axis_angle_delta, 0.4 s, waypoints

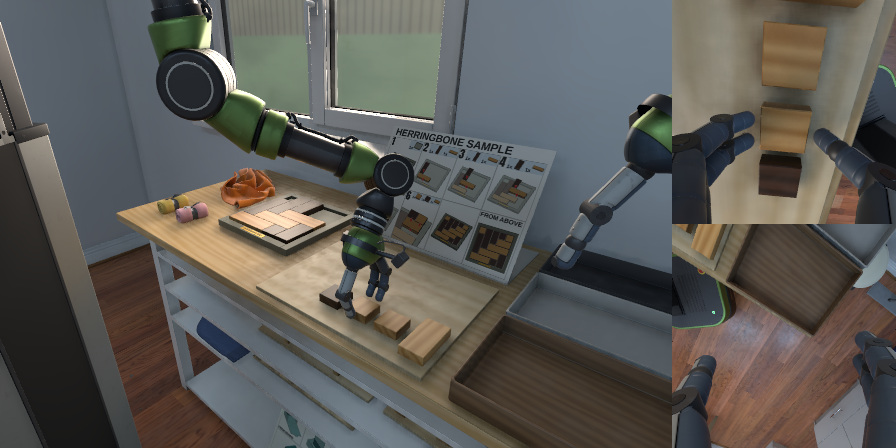R 659 -69 1074, 0 0 -100, 100 0 0, 126, tips 0 -75 146, 12 74 147, -12 74 147. L 393 205 819, 2 2 -100, -61 -79 -3, 55, tips 0 37 145, 12 -35 146, -12 -36 147. Base. Camera 384 -430 1269, -6 91 -42, 100 6 -1

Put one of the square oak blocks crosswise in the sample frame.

right position: 0.0 0.0 0.0
left position: 0.0 0.0 -0.8; gripper: 5.5; thumb: 0.0 -0.1 0.0; index: 0.0 0.0 0.0
base: 0.0 0.0 0.0
